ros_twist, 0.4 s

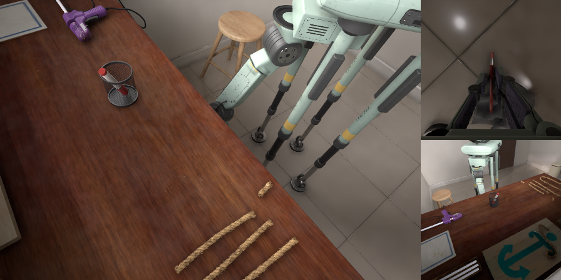R 245 366 36, 0 0 -100, 100 8 0, 18. Camera 409 791 1312, 0 -54 -84, -98 -16 10

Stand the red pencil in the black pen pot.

twist: {linear: {x: 0.001, y: 0.007, z: -0.020}, angular: {x: 0.00, y: 0.00, z: 0.00}}
gripper: {position: 0.018}
